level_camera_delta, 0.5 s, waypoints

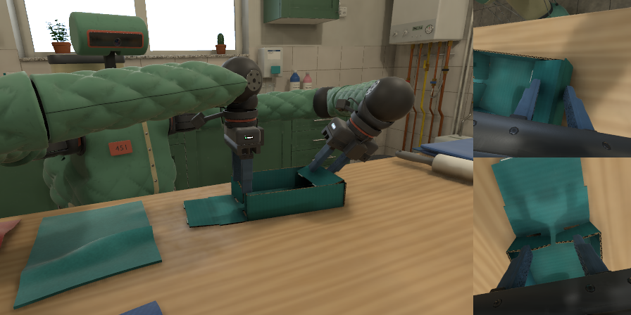R 5 234 605, 0 100 0, -26 0 97, 60. L 192 237 675, -52 80 31, 85 47 23, 35. Base. Camera 295, -1 29 96, 100 3 0

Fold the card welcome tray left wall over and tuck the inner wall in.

R500507500500500500500 L495519515535510474488 B500500500
